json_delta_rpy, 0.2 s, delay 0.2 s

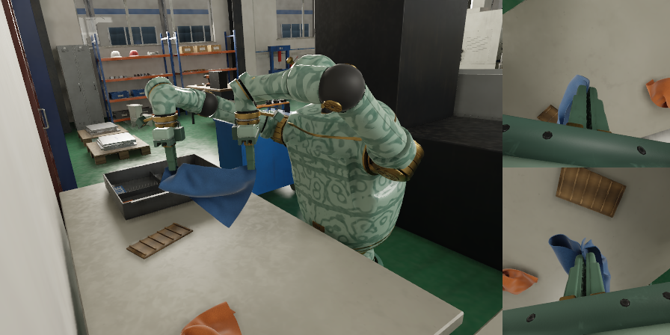R 578 -167 274, 0 0 -100, -62 -79 0, 3. L 398 -17 273, 0 1 -100, 61 79 0, 3. Base. Camera 849 753 570, -48 -82 -32, -85 52 -7

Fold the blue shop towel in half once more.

{"right": {"position": {"x": 4.9, "y": 6.1, "z": 3.1}, "rotation": {"roll": 0.1, "pitch": 0.2, "yaw": 5.1}, "grip": 0.00}, "left": {"position": {"x": -4.9, "y": -10.5, "z": 3.0}, "rotation": {"roll": -0.3, "pitch": -0.3, "yaw": 5.1}, "grip": 0.03}}
